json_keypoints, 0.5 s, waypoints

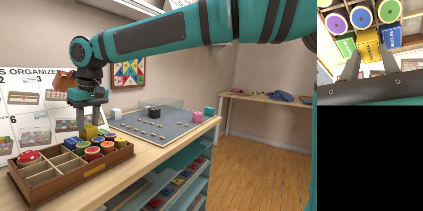R 721 -73 946, 13 -5 -99, 37 93 0, 38. Camera 365 355 1136, 27 -94 -22, -96 -28 4
{"arm": {"points": [705.1, -67.0, 1064.3, 710.3, -99.6, 945.4, 731.4, -45.9, 945.6]}}

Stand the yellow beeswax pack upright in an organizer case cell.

{"arm": {"points": [704.9, -67.1, 1051.0, 710.9, -97.4, 932.1, 730.2, -48.2, 932.2]}}
